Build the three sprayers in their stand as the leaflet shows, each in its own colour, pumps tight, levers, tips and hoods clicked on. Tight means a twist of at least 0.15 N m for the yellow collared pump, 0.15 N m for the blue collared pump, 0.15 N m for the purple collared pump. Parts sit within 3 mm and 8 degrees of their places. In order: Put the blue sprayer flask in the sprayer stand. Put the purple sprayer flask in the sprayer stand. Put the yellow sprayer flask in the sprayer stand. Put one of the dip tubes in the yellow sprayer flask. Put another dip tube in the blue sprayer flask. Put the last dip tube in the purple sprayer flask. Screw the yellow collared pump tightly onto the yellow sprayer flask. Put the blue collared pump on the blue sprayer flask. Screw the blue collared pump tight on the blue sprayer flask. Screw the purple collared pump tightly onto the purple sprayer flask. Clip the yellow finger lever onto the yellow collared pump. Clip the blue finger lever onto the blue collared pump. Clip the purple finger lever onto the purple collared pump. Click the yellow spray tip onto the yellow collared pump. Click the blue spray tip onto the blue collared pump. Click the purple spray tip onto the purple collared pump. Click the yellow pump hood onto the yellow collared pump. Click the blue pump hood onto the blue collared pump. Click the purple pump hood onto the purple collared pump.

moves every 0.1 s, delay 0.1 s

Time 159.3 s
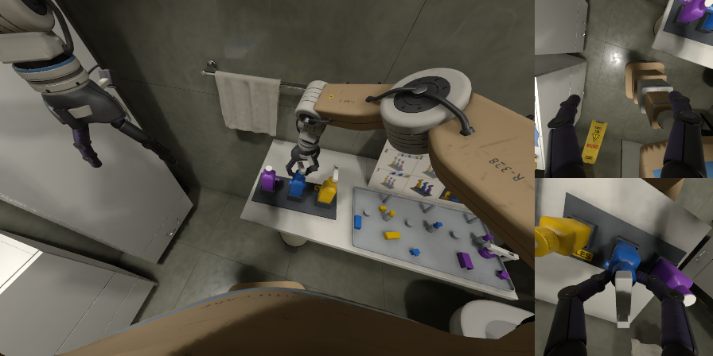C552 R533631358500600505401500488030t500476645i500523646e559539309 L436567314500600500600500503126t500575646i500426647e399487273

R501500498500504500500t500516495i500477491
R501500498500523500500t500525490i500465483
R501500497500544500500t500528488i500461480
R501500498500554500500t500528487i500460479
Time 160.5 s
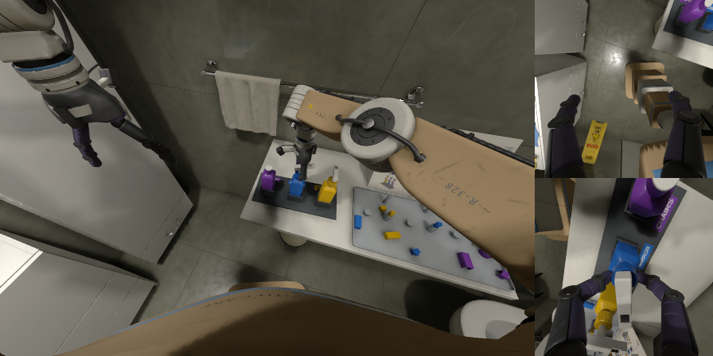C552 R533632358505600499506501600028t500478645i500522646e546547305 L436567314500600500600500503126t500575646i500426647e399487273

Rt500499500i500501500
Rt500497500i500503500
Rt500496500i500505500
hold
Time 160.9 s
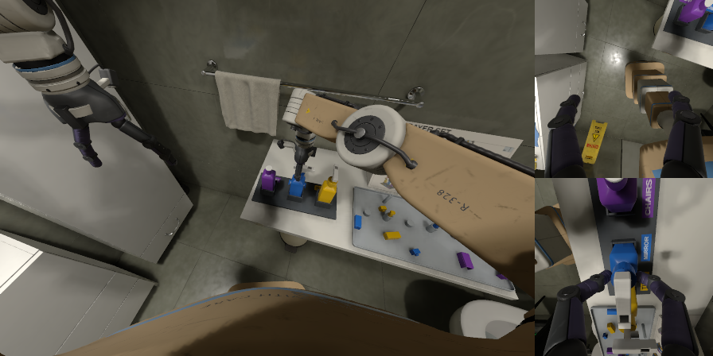C552 R533632358504600498536501593033t500475645i500524646e545548305 L436567314500600500600500503126t500575646i500426647e399487273

Ri500502500
Rt500499500i500502500
R502496497501501500500t500499500
R502484497501501501500
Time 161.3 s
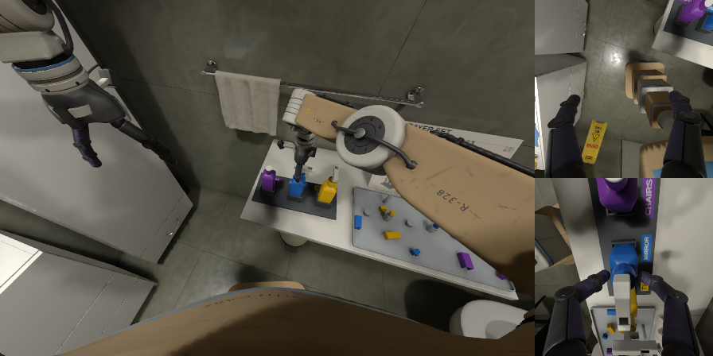C552 R533632358504600498536501593039t500472645i500528646e545549305 L436567314500600500600500503126t500575646i500426647e399487273

R502470497501500502500t500499500e513473508
R502461496501495503500
R503461496501488503500
R503475495500471502500i500501500
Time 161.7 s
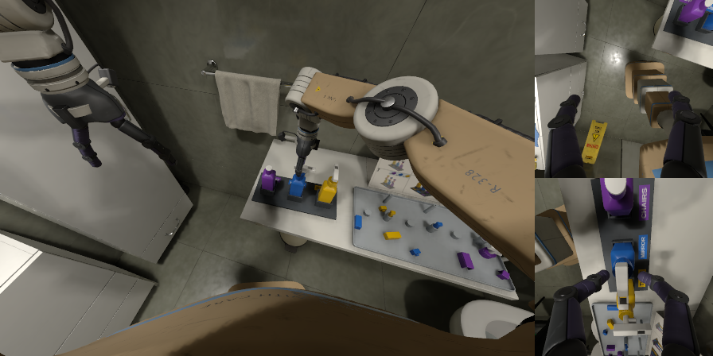C552 R533622358502600500534500594041t500471645i500529646e550539307 L436567314500600500600500503126t500575646i500426647e399487273

R502489495499453501500
R502497496499445500500
R502499497500443500500
R502499497500442501500e502497500
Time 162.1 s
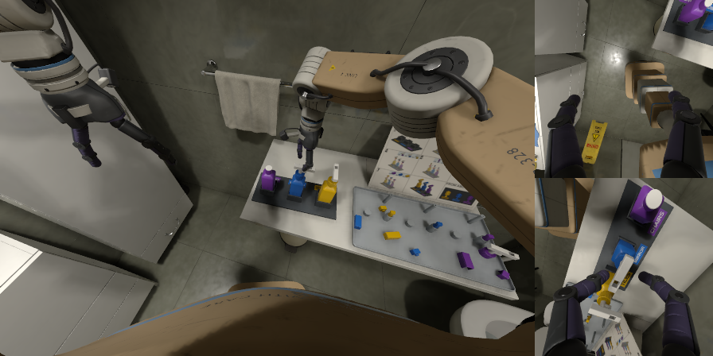C552 R533615358501600500476500597042t500471645i500529646e555530308 L436567314500600500600500503126t500575646i500426647e399487273

R502498497500443501500e499502499
R502498498500444500500
R501499498500442500500e497503501
R501498497500442500500e497506501
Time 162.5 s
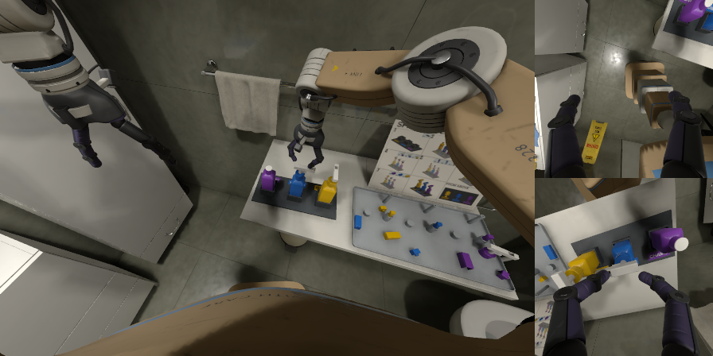C552 R533616358500600500412500547042t500471645i500530646e557528308 L436567314500600500600500503126t500575646i500426647e399487273

R501499497500443500500
R502498497500442500500e498501500
R502498497500442500500e498504501
R502499498500444500500
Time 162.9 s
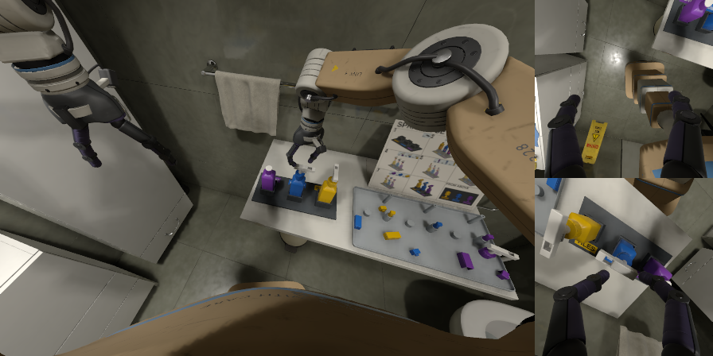C552 R533615358500600500406500465042t500471645i500530646e557528308 L436567314500600500600500503126t500575646i500426647e399487273

R502499498500444500500e497502500
R501498497500443500500e497503500
R501499497500442501500e498503500
R501498498500443501500e497502500
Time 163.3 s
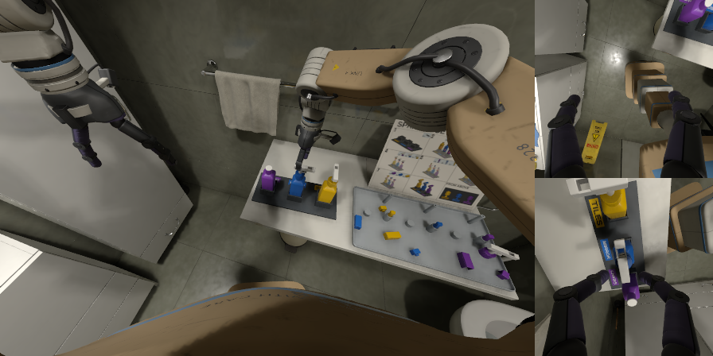C552 R533615358500600500464500407042t500471645i500530646e557528308 L436567314500600500600500503126t500575646i500426647e399487273

R502498498500443500500e495503500
R502499498501443500500e497504500
R501499497501443500500e498503500
R502499497500443500500e497502500
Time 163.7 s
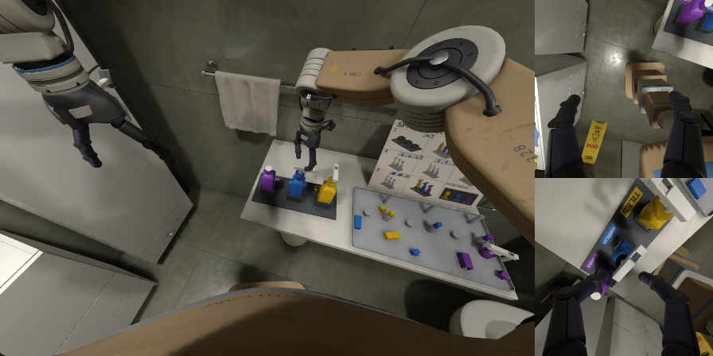C552 R533615358500600500545500411042t500471645i500530646e557529308 L436567314500600500600500503126t500575646i500426647e399487273

R501498498500442500500e496501500
R501498498500443500500e495501499
R501498498500443501500e498501500
R502499498500443501500e498503500
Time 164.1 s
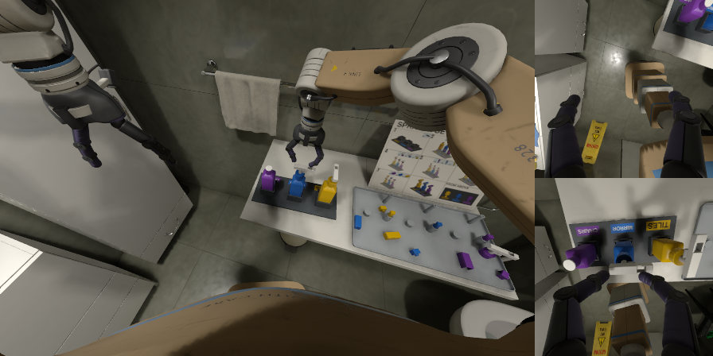C552 R533615358500600499597500474042t500471645i500530646e556528308 L436567314500600500600500503126t500575646i500426647e399487273

R502499498500445500500
R501499497501447500500
R501498497500455500500
R502498498500474500500
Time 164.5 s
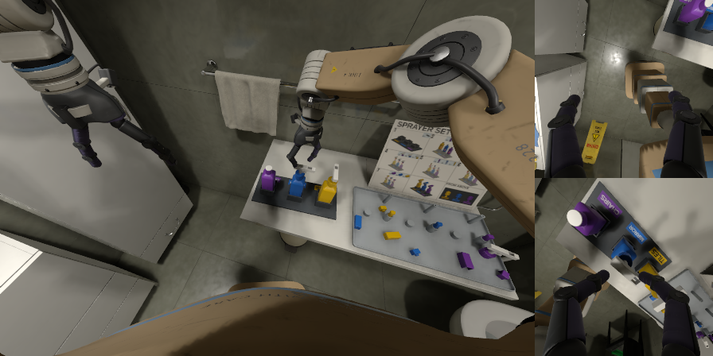C552 R533615358501600500585500552042t500471645i500530646e556526307 L436567314500600500600500503126t500575646i500426647e399487273

R501498498500491501500
R502499498
hold
R502501498
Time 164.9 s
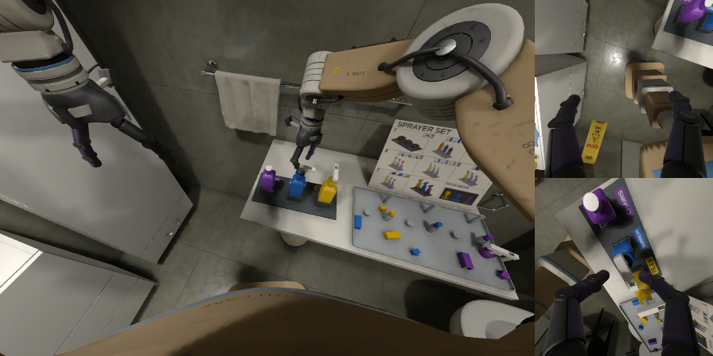C552 R533615358500600500571500571042t500471645i500530646e557524307 L436567314500600500600500503126t500575646i500426647e399487273

R501508498
R501517498
R501525498
R502530498
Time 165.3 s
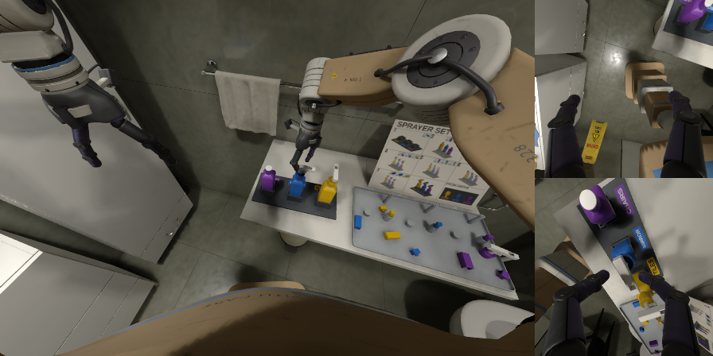C552 R533619358500600499571500570042t500471645i500530646e556527308 L436567314500600500600500503126t500575646i500426647e399487273

R502527498
R502521498t500504500i500496500
R501512498
R501503498i500496500
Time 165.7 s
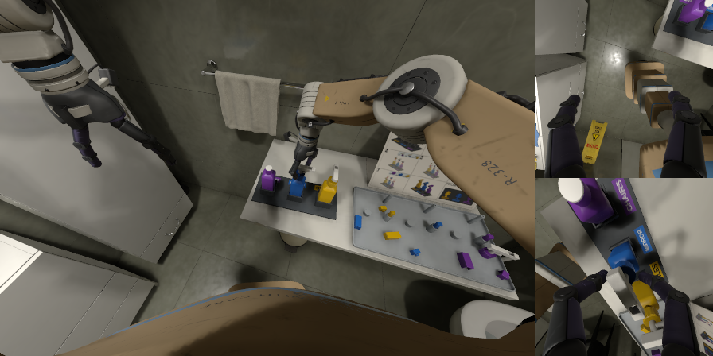C552 R533630357500600499571500570041t500471645i500529646e555536308 L436567314500600500600500503126t500575646i500426647e399487273

Rt500504501i500496501
Ri500496501
Rt500501500i500495500
Rt500505498i500491497
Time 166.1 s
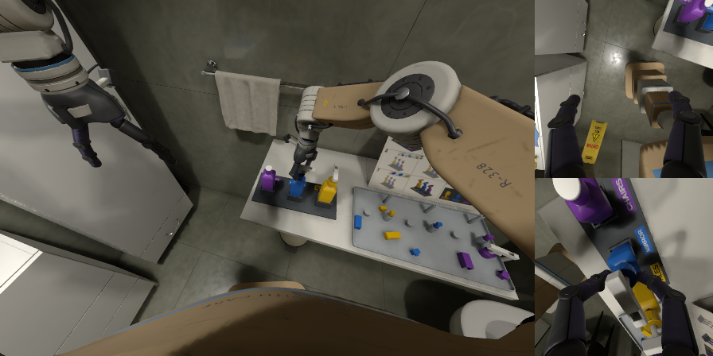C552 R533631358500600499571500570033t500476646i500525647e555536308 L436567314500600500600500503126t500575646i500426647e399487273

Rt500517494i500476490
Rt500527488i500463481
Rt500529486i500461479
R501498498500504500500t500529487i500460479
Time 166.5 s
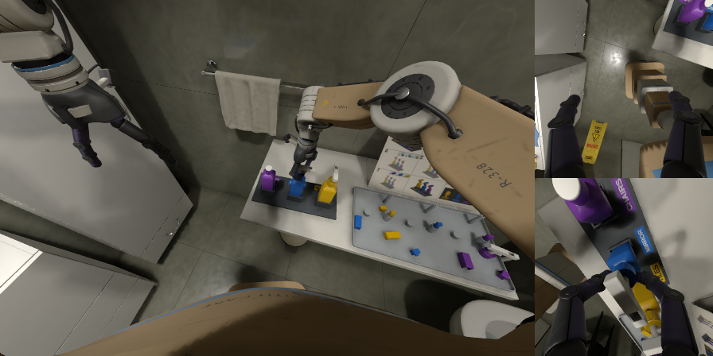C552 R533632358500600500571500570029t500477646i500522646e555536308 L436567314500600500600500503126t500575646i500426647e399487273

R501498498500523500500
R501499498500544500500
R502499498500555500500
R502499497500557500500e492519497
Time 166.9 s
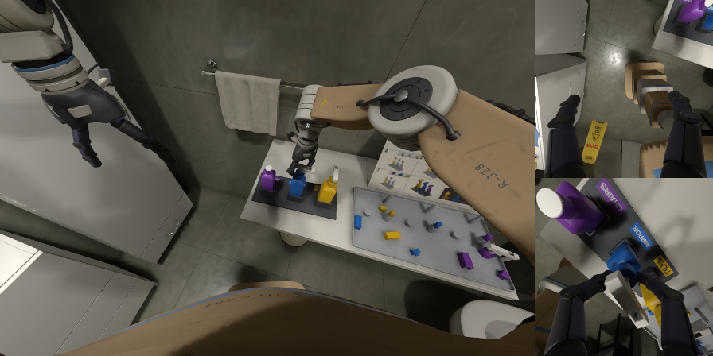C552 R533631358500600500590500544028t500478645i500523646e554538308 L436567314500600500600500503126t500575646i500426647e399487273

R502499497500557499500
R501499496500557499500
R501498497500556500500e492509496
R502498496500556500500e497504499
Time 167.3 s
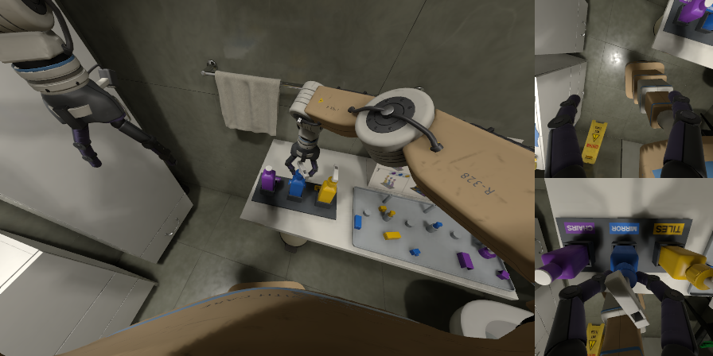C552 R533632358500600499592500462028t500478645i500523646e550545307 L436567314500600500600500503126t500575646i500426647e399487273

R502499496500556500500e500502499
R502499497500556500500e498503499
R502498497500557500500e500501500
R502498497500557500500e500501500
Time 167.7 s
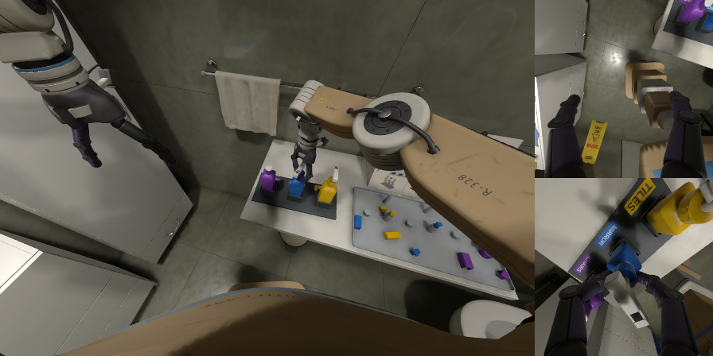C552 R533632358499600500534500406028t500478645i500523646e550546307 L436567314500600500600500503126t500575646i500426647e399487273

R502498497500558500500e500500500
R502499496500557500500e500501500
R502499496500556499500e499500500
R502498496500557500500e500501500
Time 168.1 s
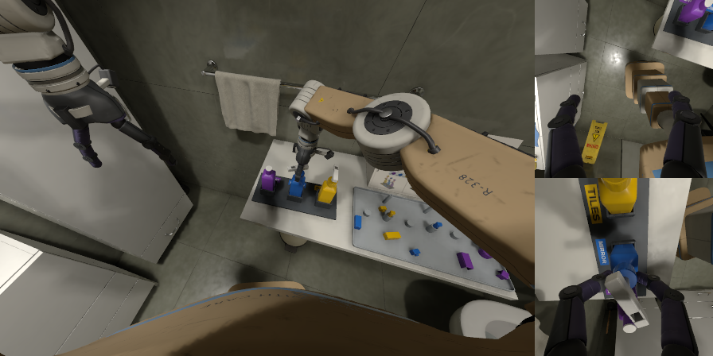C552 R533632358499600500454500411028t500478645i500523646e550546307 L436567314500600500600500503126t500575646i500426647e399487273

R501498497500556500500e499501498
R502499497500557500500e497503499
R502498496500557500500e498502499
R502499496500557500500e499501499
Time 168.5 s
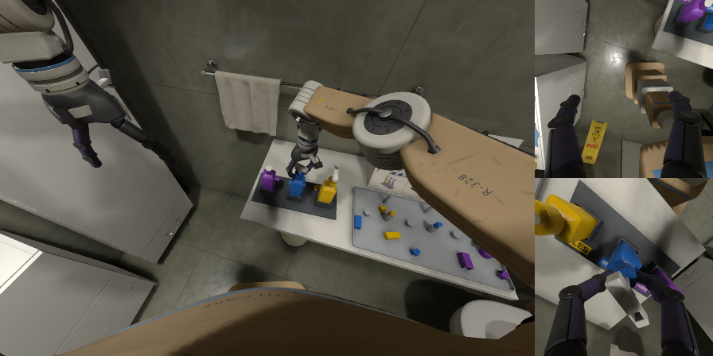C552 R533632358500600500403500476028t500478645i500523646e550546307 L436567314500600500600500503126t500575646i500426647e399487273

R502499497500556500500e498502498
R501498497500558500500e498501499
R502498497500557500500e500500500
R502499497500557500500e498502499
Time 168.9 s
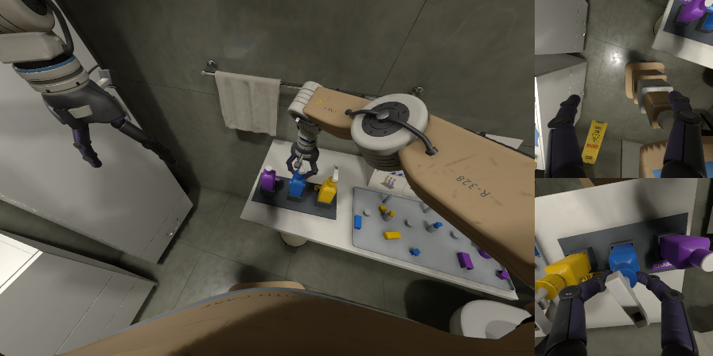C552 R533632358501600500417501556028t500478645i500523646e550546307 L436567314500600500600500503126t500575646i500426647e399487273

R502499497501556500500e498503499
R501499496501556500500e498504498
R502498497500556500500e496504498
R502498497500553500500t500521492i500468486
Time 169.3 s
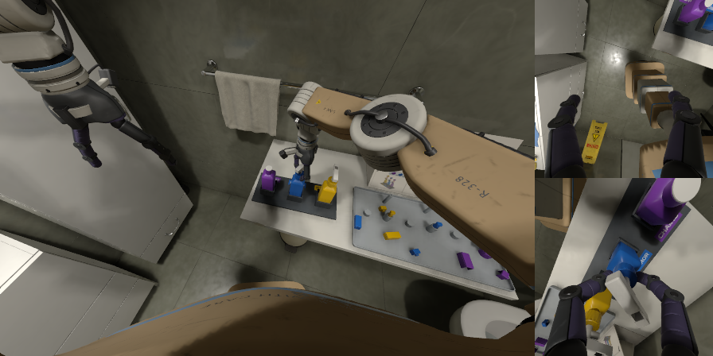C552 R533632358501600500486500599028t500478645i500523646e549547306 L436567314500600500600500503126t500575646i500426647e399487273

R502498497501533500500t500507498i500488497
R501499497501513500500t500499500i500501500
Rt500497500i500503500
Rt500496500i500505500
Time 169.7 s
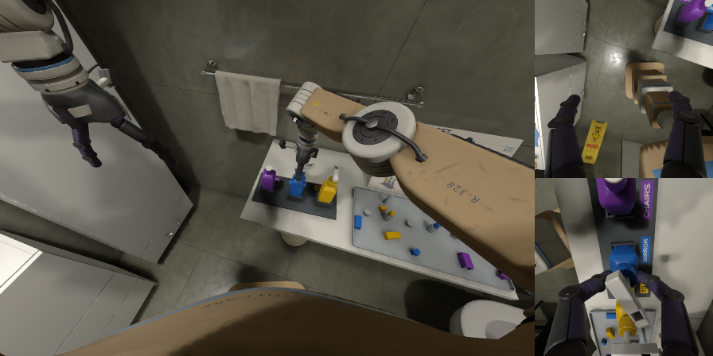C552 R533632358501600500536500593030t500476646i500524647e547549305 L436567314500600500600500503126t500575646i500426647e399487273

hold
Rt500498500
hold
R502496496
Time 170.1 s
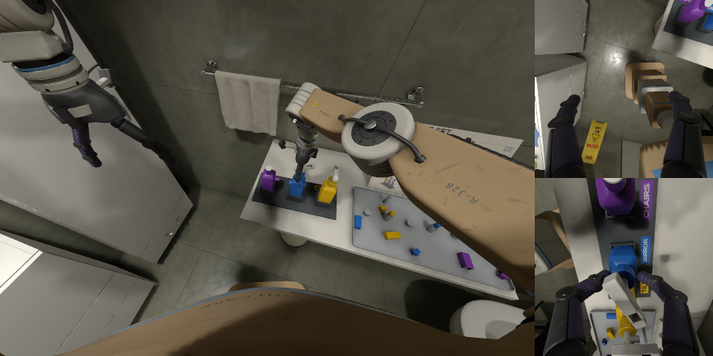C552 R533632358501600500536500593039t500472646i500528647e547549305 L436567314500600500600500503126t500575646i500426647e399487273

R503484496t500499500e508487504
R503470497500499501500t500498500i500501500e512476507
R502461497500495501500e514470505
R502462496500488500500e513469504
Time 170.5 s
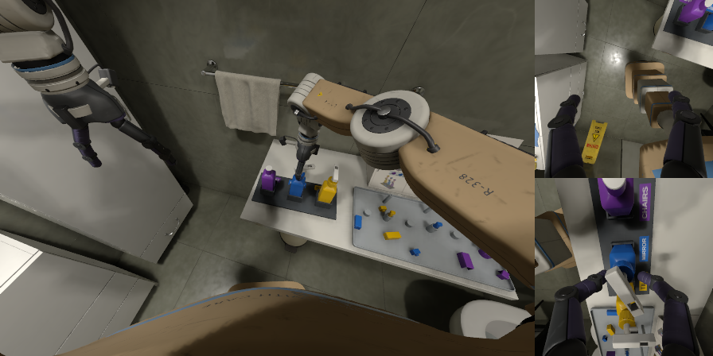C552 R533627358500600500536500593040t500471646i500528647e549544307 L436567314500600500600500503126t500575646i500426647e399487273

R502475495500470500500e513475503
R503490495499453500500
R502498496499445500500
R502498497500443500500
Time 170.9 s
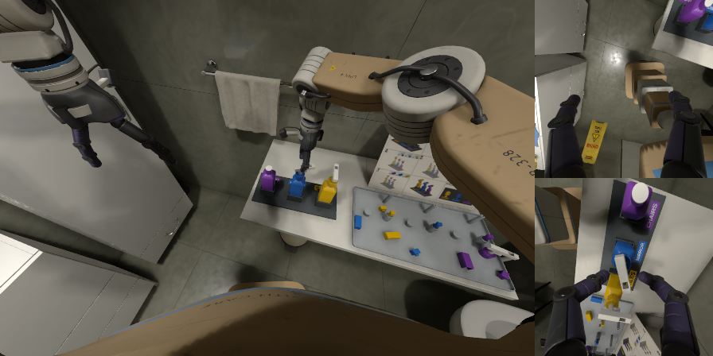C552 R533616358501600500496500600042t500470646i500529647e555533308 L436567314500600500600500503126t500575646i500426647e399487273

R502498496500444501500
R502498497500443501500e501499500
R501498498500444500500e497504501
R501499498500445500500e496504500
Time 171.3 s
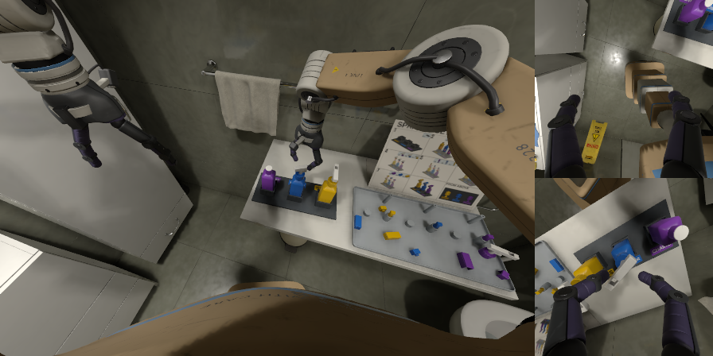C552 R533616358500600500423500563042t500470646i500529647e557529308 L436567314500600500600500503126t500575646i500426647e399487273

R501498497500445500500e497503500
R502498497500443500500e498502500
R502498498500444500500e498502501
R502498498500444500500e496504500
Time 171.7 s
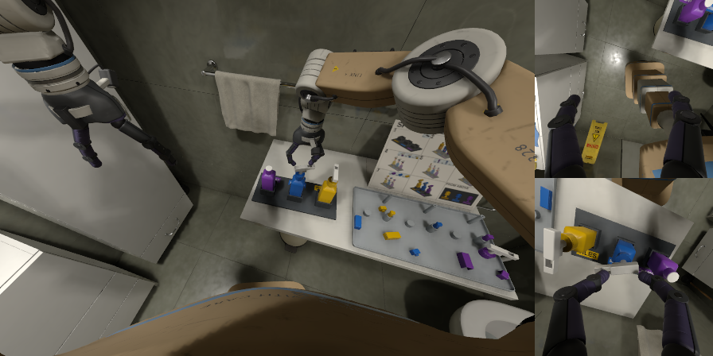C552 R533616358500600500401500487042t500470646i500529647e557529308 L436567314500600500600500503126t500575646i500426647e399487273

R501498498500443500500
R501499497500443500500e498502501
R501498497500443500500
R502499498500443501500e498503500
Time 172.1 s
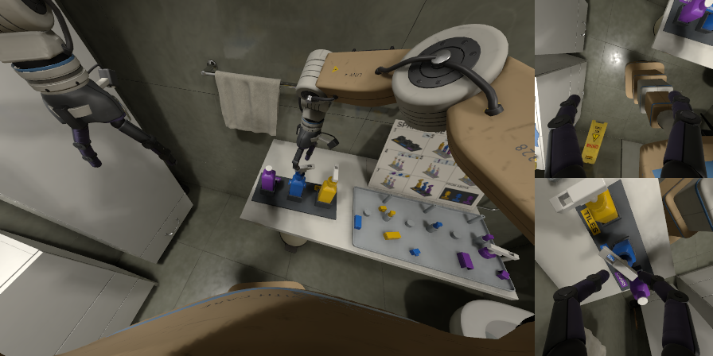C552 R533616358500600500443500418042t500470646i500529647e557529308 L436567314500600500600500503126t500575646i500426647e399487273

R502498498500442501500e497504500
R502499497500445500500e497505501
R501499498501449500500e496505500
R501499498501457500500
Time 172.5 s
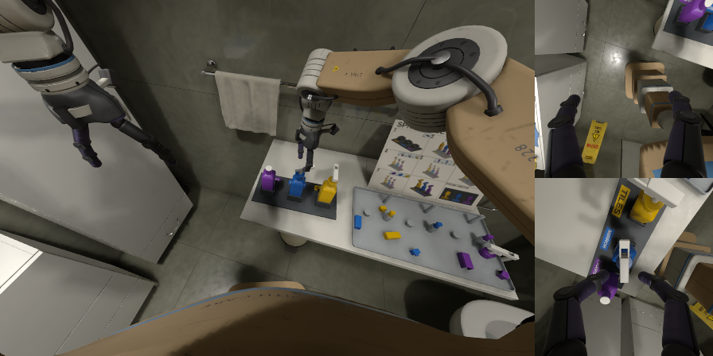C552 R533616358500600499523500403042t500470646i500529647e557529308 L436567314500600500600500503126t500575646i500426647e399487273

R501499497500473500500
R502498497500491500500e497504500
hold
R502499498
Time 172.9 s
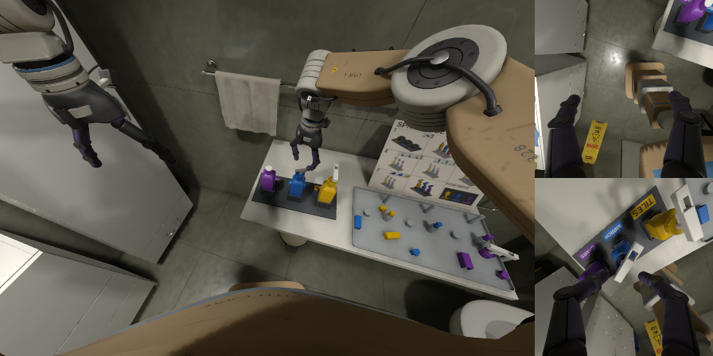C552 R533616358500600500560500420042t500470646i500529647e557529308 L436567314500600500600500503126t500575646i500426647e399487273

R502499498500500500500
hold
R501500497
R501508497
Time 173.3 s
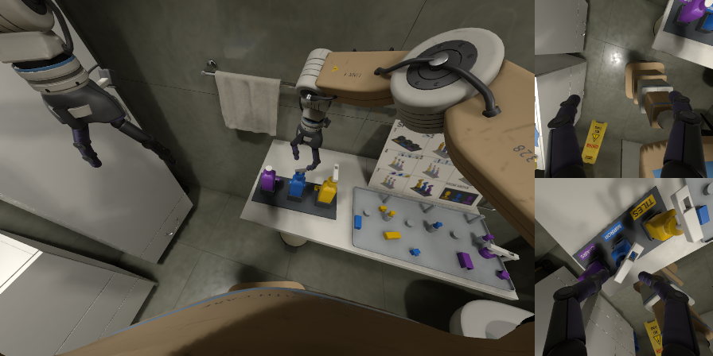C552 R533616358500600500560500420042t500470646i500529647e557529308 L436567314500600500600500503126t500575646i500426647e399487273

R501517498
R501525498
R502530497
R502528497
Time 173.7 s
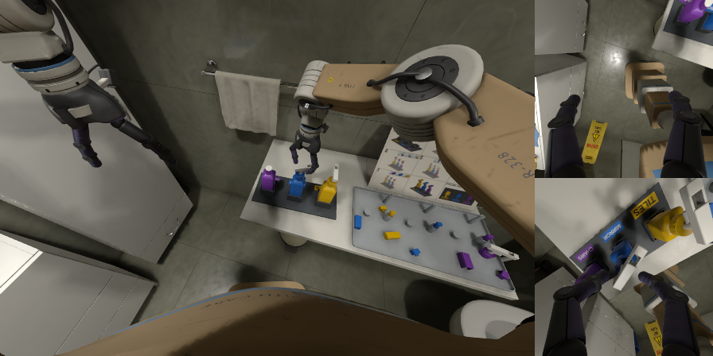C552 R533623358500600499560499420042t500470646i500529647e555534308 L436567314500600500600500503126t500575646i500426647e399487273

R502521498t500504500i500495500
R501511498
Rt500504500i500495500
Rt500504500i500495500
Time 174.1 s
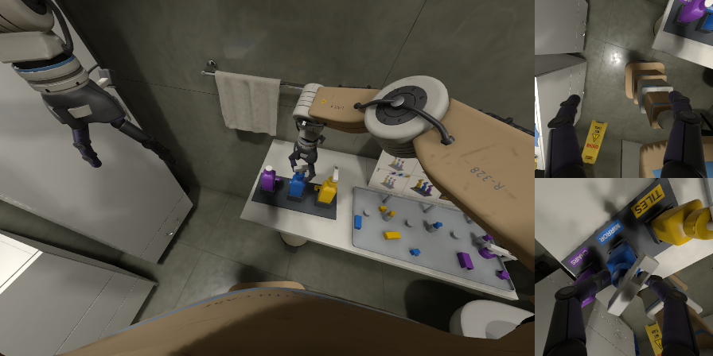C552 R533632358500600499560499420036t500473646i500526647e554541308 L436567314500600500600500503126t500575646i500426647e399487273

Rt500504500i500495500
Rt500504499i500493498
Rt500514495i500477491
Rt500524489i500463481
R502499497500504500500t500527487i500460478
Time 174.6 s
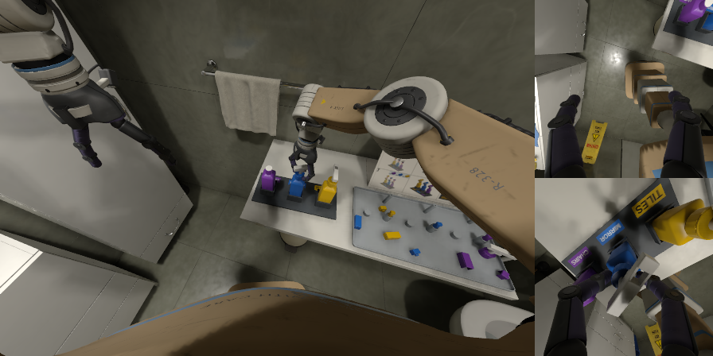C552 R533632358500600500560500420030t500476646i500523646e554541308 L436567314500600500600500503126t500575646i500426647e399487273

R502499497500523500500t500528488i500460479
R501498498500544500500t500527488
R501499497500555500500
R501499497500556500500e491511496
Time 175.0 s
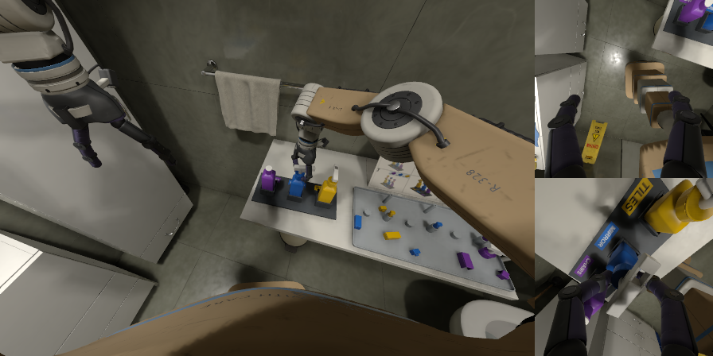C552 R533632358500600499531500405028t500477645i500522646e552544308 L436567314500600500600500503126t500575646i500426647e399487273

R502499496500557500500e496506498
R502498496500557500500e497504499
R502498497500556500500e498502499
R502498497500556499500e498500500
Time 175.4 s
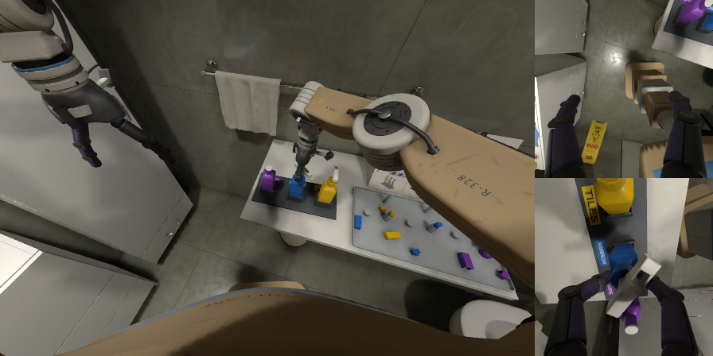C552 R533633358499600500451499413028t500477645i500522646e550547307 L436567314500600500600500503126t500575646i500426647e399487273

R502498497500556499500e498500500
R502499496501556500500e501501501
R502499496501557500500e500502500
R502499496500556500500e498502499
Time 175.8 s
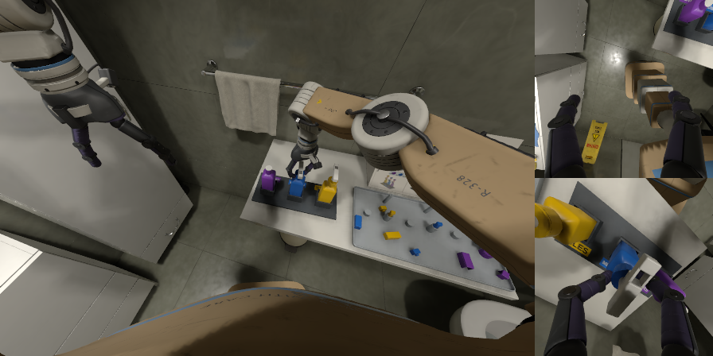C552 R533633358500600500402500478028t500477645i500522646e550546307 L436567314500600500600500503126t500575646i500426647e399487273

R501498497500556500500e497501498
R502498497500557500500e497502498
R502498497500556500500e498502498
R502499497500557501500e500502500
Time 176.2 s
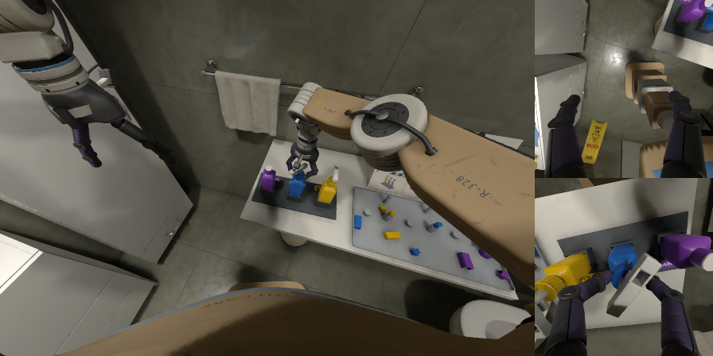C552 R533633358501600500417501556028t500477645i500522646e550547307 L436567314500600500600500503126t500575646i500426647e399487273

R502498497501556500500e499502499
R502498497500556500500e496503499
R501498496500556500500e494505497
R502499497500553500500t500521492i500468486e492508496
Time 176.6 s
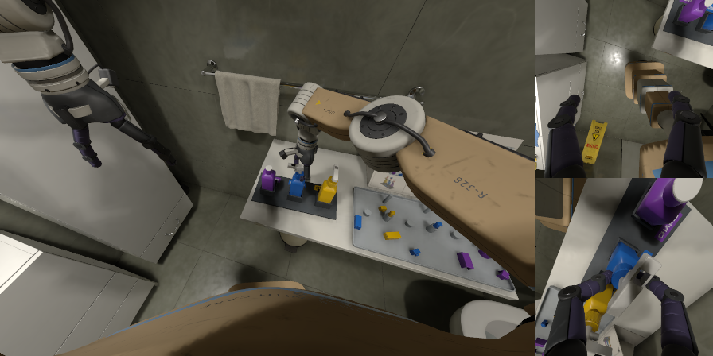C552 R533633358501600500486500599028t500477645i500522646e549547306 L436567314500600500600500503126t500575646i500426647e399487273

R502499497501534500500t500507498i500488497
R502498496501512500500t500499500i500501500
Rt500497500i500503500
R502499497500500500500t500496500i500504500
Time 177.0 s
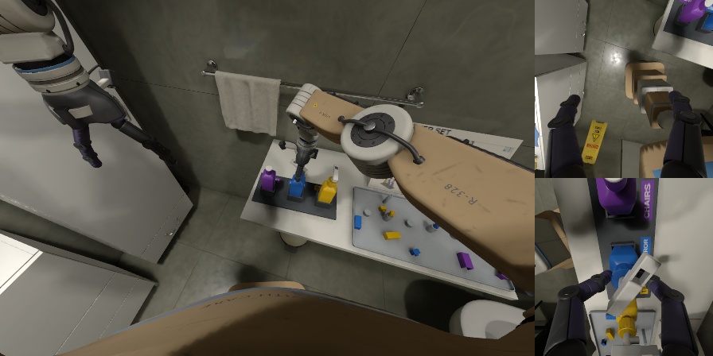C552 R533633358500600500536500593031t500476645i500523646e546549305 L436567314500600500600500503126t500575646i500426647e399487273

hold
hold
hold
R502496496i500502500
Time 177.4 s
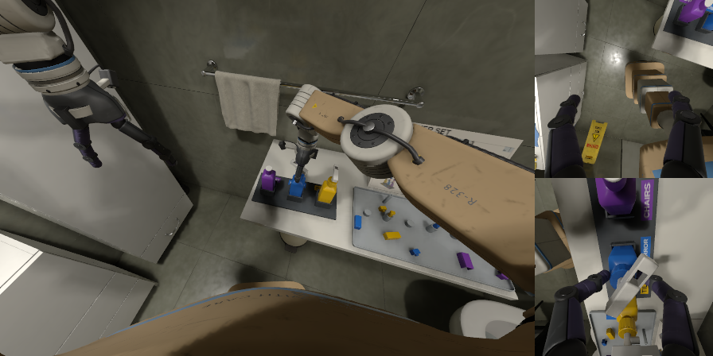C552 R533633358501600500536500593038t500472645i500527646e546549305 L436567314500600500600500503126t500575646i500426647e399487273

R502483496t500499500e508486505
R502470497500499500500i500502500e512475507
R502462496500495500500t500498501e513470506
R502463495500487500500e513470504
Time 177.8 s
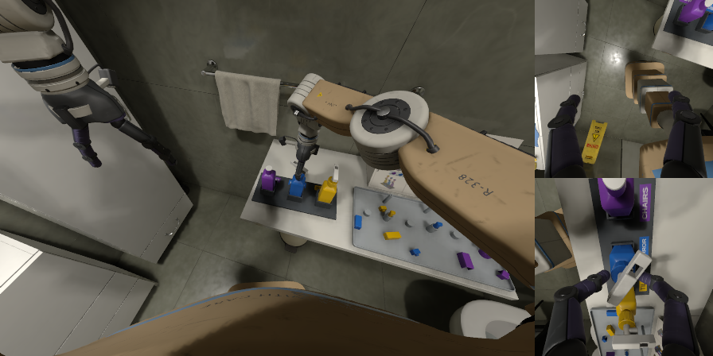C552 R533627358501600500536500593040t500471645i500529646e549544307 L436567314500600500600500503126t500575646i500426647e399487273

R503475496500470501500e513476503
R503490495499453500500e508484501
R502496496499445500500e503490500
R502498496499444500500e502493501
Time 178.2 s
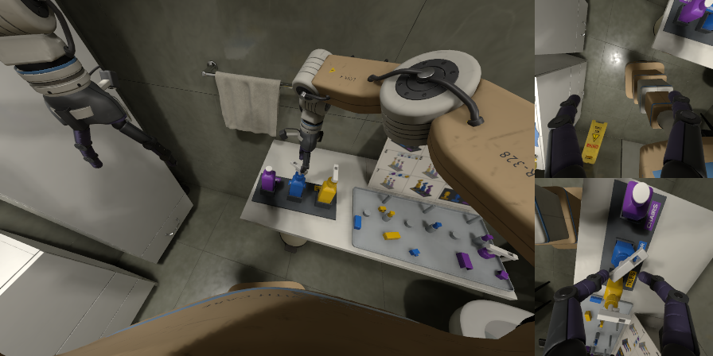C552 R533617358501600501494499600042t500470646i500529646e555533308 L436567314500600500600500503126t500575646i500426647e399487273

R502497497500445501500e502495499
R502498497500444501500
R502498498500443500500e497502500
R501498498500444500500e496505501
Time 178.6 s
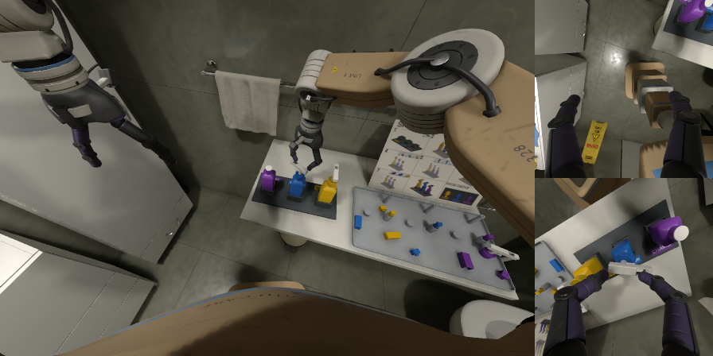C552 R533616358500600500422500563043t500470646i500529646e557529308 L436567314500600500600500503126t500575646i500426647e399487273

R501499497500449500500e497504500
R502499498500455500500
R502498498500474500500
R501498497500490500500e498503501
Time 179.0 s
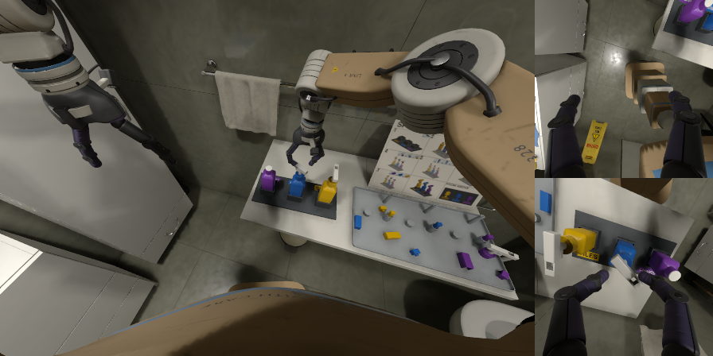C552 R533616358500600500400500493043t500470646i500529646e557529308 L436567314500600500600500503126t500575646i500426647e399487273

hold
hold
R501508498
R501518498
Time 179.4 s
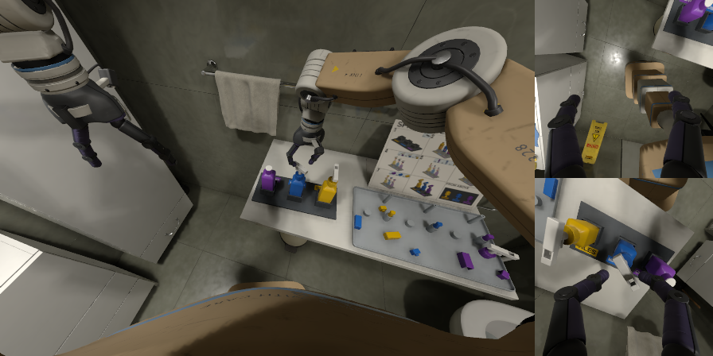C552 R533616358500600500401500484043t500470646i500529646e557529308 L436567314500600500600500503126t500575646i500426647e399487273

R502526498
R502530498
R501527497
R501521498t500505500i500495500
